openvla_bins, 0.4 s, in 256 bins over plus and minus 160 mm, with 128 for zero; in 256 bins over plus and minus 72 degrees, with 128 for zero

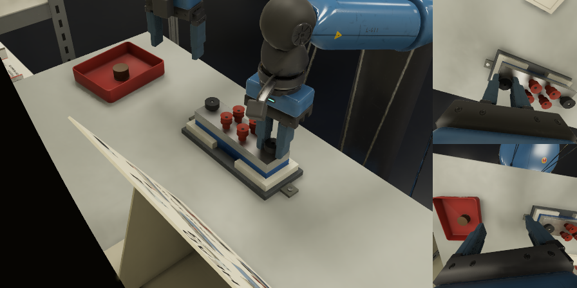R -77 -194 933, -1 74 67, 86 34 -38, 85. L 95 1 796, -1 74 67, -78 -43 46, 27. Base. Camera 608, 1 -74 -67

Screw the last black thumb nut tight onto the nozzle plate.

128 128 128 128 128 128 230 128 128 128 128 128 128 114 128 128 128
